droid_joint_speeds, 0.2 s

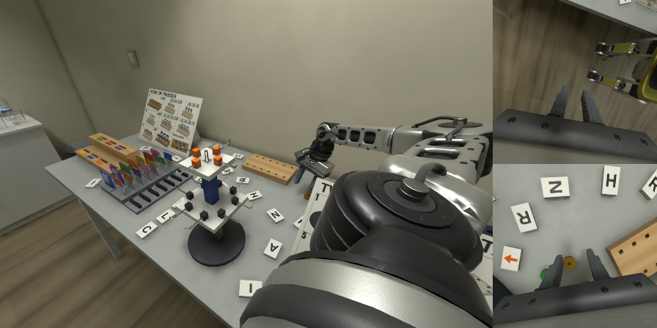R joints 95 114 -111 80 -77 67 -109, 204 -649 826, 19 10 -98, 93 -32 15, 44. L joints 123 47 -96 119 121 -86 -15, 341 124 1076, 1 -17 -98, -100 -5 0, 26. Torso joints 376. Base. Head -58 33. Camera 87 -76 1270, 45 -71 -54, -85 -53 0

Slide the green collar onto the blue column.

[-0.27, 0.32, 0.02, 0.23, -0.48, 0.04, -0.75, 0.60, -0.01, 0.00, 0.00, 0.01, -0.01, 0.01, 0.00, 0.77, 0.004, 0.000, 0.000, 0.00, 0.00, 0.00]
